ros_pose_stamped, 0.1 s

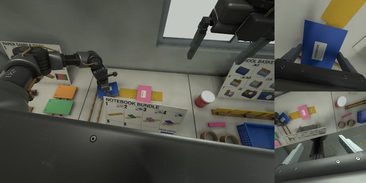R 355 -154 572, 0 0 -100, 0 -100 0, 110. L 482 284 57, 0 0 -100, -91 -41 0, 104. Base. Head 9 62. Camera 114 10 783, 46 7 -88, 15 -99 0
right_pose: {position: {x: 0.3549, y: -0.1543, z: 0.5725}, orientation: {x: -1.000, y: 0.000, z: 0.000, w: 0.001}}
right_gripper: {position: 0.1100}
left_pose: {position: {x: 0.4819, y: 0.2839, z: 0.0571}, orientation: {x: -0.840, y: 0.542, z: 0.000, w: 0.001}}
left_gripper: {position: 0.1041}
base: {forward: 0.0000, left: 0.0000, turn_left: 0.000}
head: {pan: 0.149, tilt: 1.081}

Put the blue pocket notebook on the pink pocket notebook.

right_pose: {position: {x: 0.3546, y: -0.1544, z: 0.5726}, orientation: {x: -1.000, y: 0.000, z: -0.001, w: 0.001}}
left_pose: {position: {x: 0.4850, y: 0.2571, z: 0.0599}, orientation: {x: -0.872, y: 0.490, z: 0.000, w: 0.001}}
left_gripper: {position: 0.0966}
base: {forward: -0.0001, left: 0.0000, turn_left: 0.000}
